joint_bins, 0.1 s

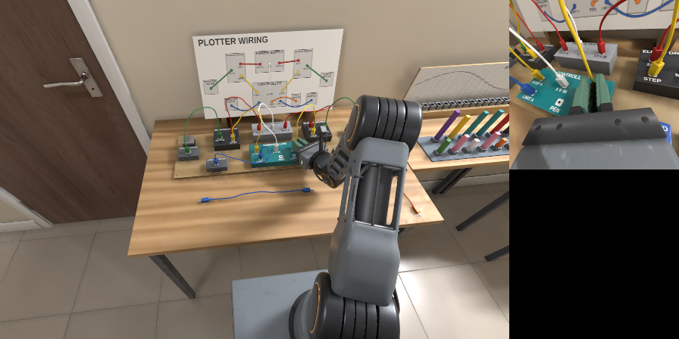R joints 20 50 112 131 66 14, 607 -62 64, 89 41 -20, 41 -91 0, 11. Torso joints 471. Base. Head -7 52. Camera 15 158 692, 62 -7 -78, -11 -99 0

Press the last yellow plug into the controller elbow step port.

128 128 128 128 128 128 64 128 128 128 128 128 128
